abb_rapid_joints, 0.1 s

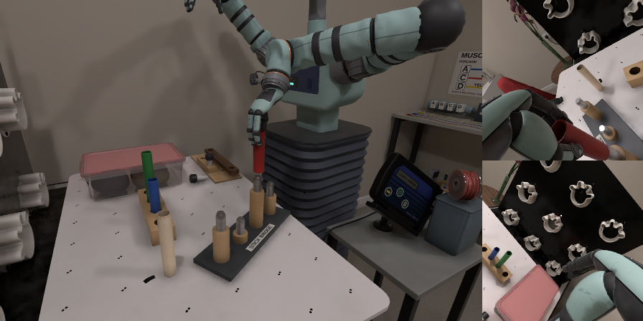R joints 142 58 -86 98 -109 106 -143, 428 -68 557, 0 0 -100, 100 0 0, 81, tips 13 -10 103, 18 89 104, 3 89 105. L joints 88 80 -81 127 90 -100 132, 466 276 250, 0 0 -100, -87 -50 0, 20, tips 13 -22 104, 18 -55 106, 3 -53 106. Torso joints 273. Base. Camera 814 762 429, -49 -79 -36, -85 52 1
T_ROB_R: MoveAbsJ [141.8,58.3,-86.0,98.3,-109.4,106.0,-143.4], vmax, fine, tool0;
T_ROB_R: g_MoveTo 80.6;
T_ROB_R: Set_thumb [12.6,-10.3,103.3];
T_ROB_R: Set_index [17.8,89.0,104.3];
T_ROB_R: Set_middle [3.4,89.5,105.3];
T_ROB_L: MoveAbsJ [87.9,80.3,-81.5,127.2,89.6,-100.4,131.8], vmax, fine, tool0;
T_ROB_L: g_MoveTo 19.9;
T_ROB_L: Set_thumb [12.6,-21.6,104.5];
T_ROB_L: Set_index [18.3,-54.9,106.1];
T_ROB_L: Set_middle [3.1,-53.2,105.6];
Set_torso [272.7];
Set_base [0.0,0.0,0.0];

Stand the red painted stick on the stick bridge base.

T_ROB_L: MoveAbsJ [87.8,80.4,-81.5,127.5,89.2,-100.5,132.2], vmax, fine, tool0;
T_ROB_L: g_MoveTo 4.9;
T_ROB_L: Set_thumb [14.6,-34.6,101.5];
T_ROB_L: Set_index [17.3,-44.8,103.2];
T_ROB_L: Set_middle [3.5,-49.5,103.8];
